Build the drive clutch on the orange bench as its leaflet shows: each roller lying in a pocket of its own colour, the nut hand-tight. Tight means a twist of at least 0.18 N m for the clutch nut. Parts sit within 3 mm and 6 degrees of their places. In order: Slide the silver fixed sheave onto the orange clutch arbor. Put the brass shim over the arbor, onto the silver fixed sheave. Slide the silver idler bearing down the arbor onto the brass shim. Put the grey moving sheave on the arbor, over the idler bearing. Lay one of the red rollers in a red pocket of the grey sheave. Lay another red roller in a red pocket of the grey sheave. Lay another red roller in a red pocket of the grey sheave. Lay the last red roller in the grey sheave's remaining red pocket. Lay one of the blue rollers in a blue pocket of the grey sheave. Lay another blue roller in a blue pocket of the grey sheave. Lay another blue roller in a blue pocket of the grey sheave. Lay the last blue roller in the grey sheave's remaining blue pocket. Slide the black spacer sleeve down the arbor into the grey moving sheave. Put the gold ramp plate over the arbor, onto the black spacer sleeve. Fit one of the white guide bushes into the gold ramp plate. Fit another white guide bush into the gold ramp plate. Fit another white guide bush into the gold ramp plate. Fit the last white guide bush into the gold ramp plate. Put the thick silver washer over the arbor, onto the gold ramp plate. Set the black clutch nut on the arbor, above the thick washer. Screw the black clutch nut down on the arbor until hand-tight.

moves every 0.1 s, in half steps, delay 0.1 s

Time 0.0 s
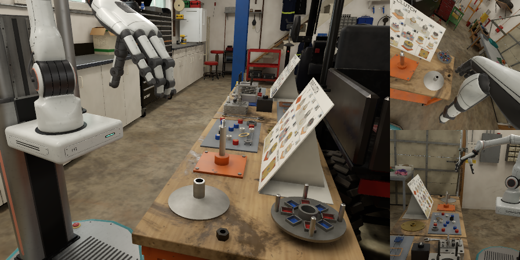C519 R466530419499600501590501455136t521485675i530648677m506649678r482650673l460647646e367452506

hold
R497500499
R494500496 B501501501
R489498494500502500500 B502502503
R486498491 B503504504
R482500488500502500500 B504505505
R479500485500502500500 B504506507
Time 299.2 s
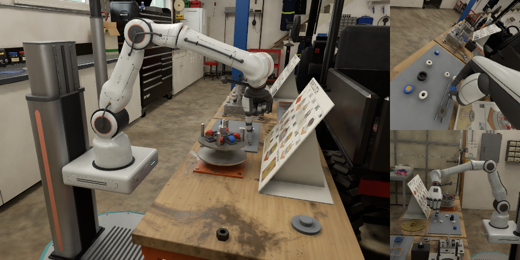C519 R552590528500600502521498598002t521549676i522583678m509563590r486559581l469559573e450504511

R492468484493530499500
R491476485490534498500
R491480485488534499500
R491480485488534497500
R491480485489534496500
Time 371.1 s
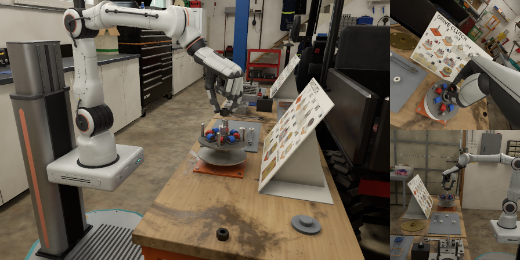C519 R521558471503600501598497479011t521544676i522589678m509564589r486561580l469559572e395496523

R496532486
R499522498
hold
R498500501
Rt502513497
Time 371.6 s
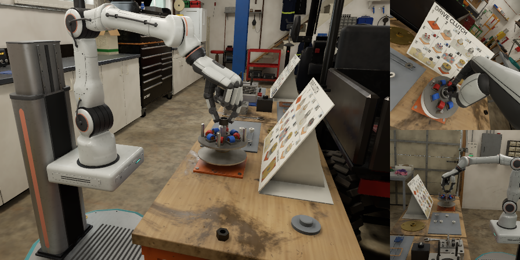C519 R520564468503600500598497478011t521544676i522589678m509564589r486561580l469559572e396496522

hold
hold
R498500501
R499504503
R499508503
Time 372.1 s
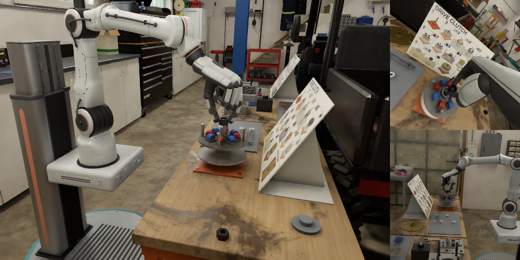C519 R520564469503600500598497478011t522544677i522589678m509564589r486561580l469559572e396496523

R498510501
R498510501
R500510500
R500510500
R498510501
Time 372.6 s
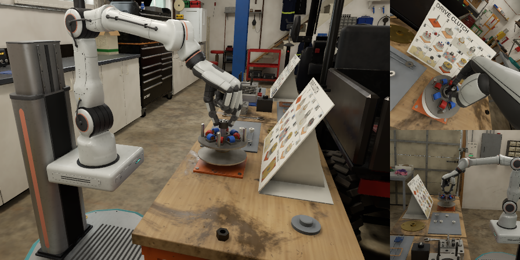C519 R520567469503600500598497478011t522544677i522589678m509564589r486561580l469559572e396496523

R498508501
R498508501
R498510501
R498510501
R498510501
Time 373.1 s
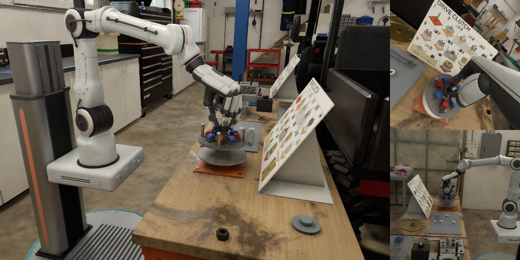C519 R520570469503600500598497478011t521544677i522589678m509564589r486561580l469559572e396496522

R500510500
R500506500
R498502501
hold
hold
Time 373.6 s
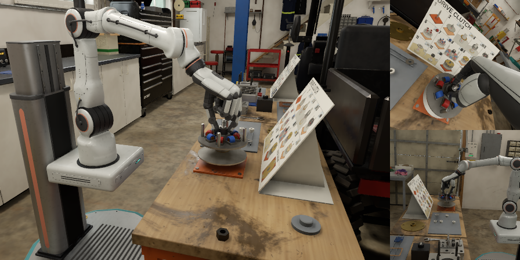C519 R520572469503600500598497478011t521544677i522589678m509564589r486561580l469559572e397496522

hold
Rt501506499i500494499
Rt501500500i500499500
Rt500499500i500501500
Rt500498500i500501500
Rt500498500i500502500
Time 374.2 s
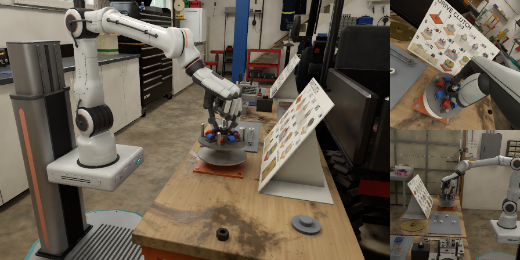C519 R520572469503600500598497478014t521542677i522591678m509564589r486561580l469559572e397496522

Rt500498500i500502500
Rt500496500i500503500m500500503r500498503l500499502
Rt500497500m500498510r500499505l501497508
Rm500500508r500499505l500499506
Rm500497508r500498509l501499503
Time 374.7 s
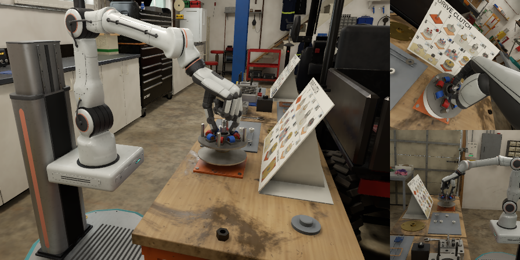C519 R520572469503600500598497478019t521538677i522595678m509562595r486559584l469557577e397496522

Rm500498506r500498507l501500502
Rm500498505r500499507l501500502
Rm499500503r500500503l500500502
Rm499501502r500500502l500500502
Rm500501502l500500502
R500494500m500501502l500500502
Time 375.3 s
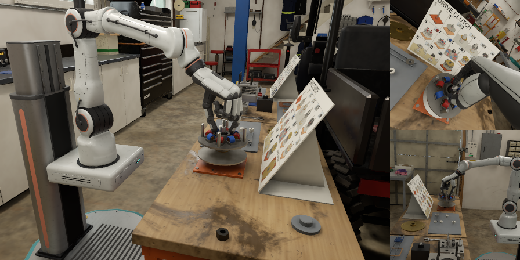C519 R520572469503600500598497478018t521538677i522595679m509560603r486557593l469557581e397496522

R500484500m500501502l500500502
R498470501
R497460499l501499501
R497454499l501499501
R500452500
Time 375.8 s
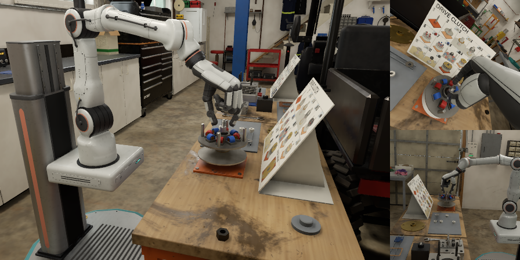C519 R520565469503600500598497478019t521538677i522595679m509561605r486557594l470556584e396496523

R500458500
R500470500
R499484498
R499494498500500500500
hold
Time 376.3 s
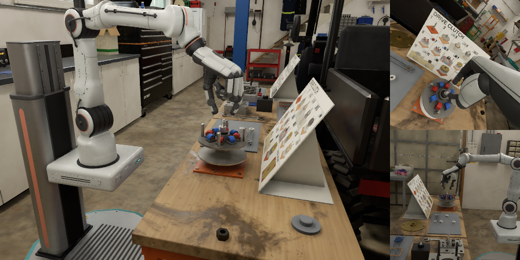C519 R520557469503600500598497478019t521538677i522595679m509561605r486557594l470556584e396496523

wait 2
Rt500498500i500503500m500501501
Rt500487502i500515502m499502516
Rt500469503i505534503m498513545
Rt500458500i506537501m496551566
Rt501466498i506535496m500575553
Rt500476496i508521496m502565525
